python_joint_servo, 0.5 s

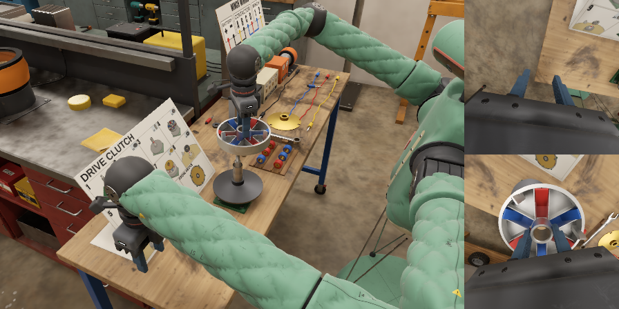R joints 114 4 -88 93 -67 92 -131, 614 262 233, 0 -1 -100, 65 -76 0, 41. L joints -1 104 12 97 105 -98 10, 612 724 198, 0 0 -100, 0 -100 0, 46. Torso joints 506. Base. Camera 253 1045 807, 36 -70 -61, -90 -44 -2
right.servo_j([1.984, 0.069, -1.538, 1.620, -1.165, 1.608, -2.288])
right.gripper.move(0.041)
left.servo_j([-0.021, 1.818, 0.202, 1.694, 1.835, -1.705, 0.171])
left.gripper.move(0.046)
torso.move(0.506)
base.move(0.000, 0.000, 0.000)

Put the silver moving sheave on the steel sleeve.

right.servo_j([1.979, -0.003, -1.536, 1.546, -1.174, 1.605, -2.336])
right.gripper.move(0.001)
left.servo_j([-0.020, 1.821, 0.204, 1.696, 1.837, -1.706, 0.174])
torso.move(0.504)
